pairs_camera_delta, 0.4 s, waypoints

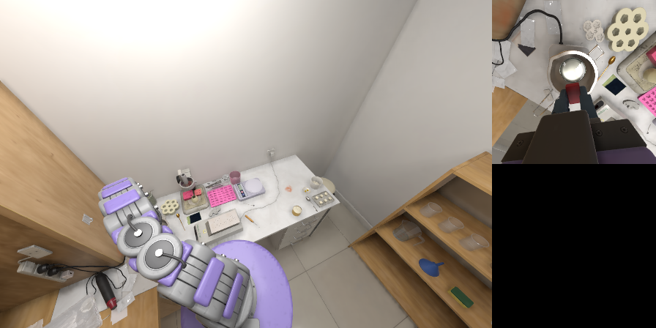R -539 339 949, 0 69 72, 27 -69 67, 24. Base. Head -89 46. Camera 1130, 0 -70 -72

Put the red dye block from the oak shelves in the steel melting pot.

position x=-6 y=+41 z=+43 rotation rx=-0.1 ry=+0.1 rz=+0.0 grip=-24 | base forward=+0 left=+0 turn_left=+0.0
